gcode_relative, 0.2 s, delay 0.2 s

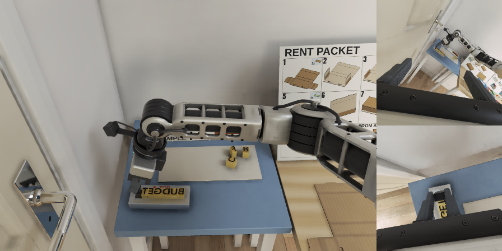R 481 -509 66, 35 0 -94, 0 -100 0, 23. L 413 57 308, 16 -94 -29, -89 -27 37, 110. Camera 317 -48 648, 5 -75 -66, -100 -4 -4

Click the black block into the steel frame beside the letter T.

T1 G91 G1 X-0.3 Y0.3 Z-3.2 A0.0 B0.0 C-0.5 S12.9
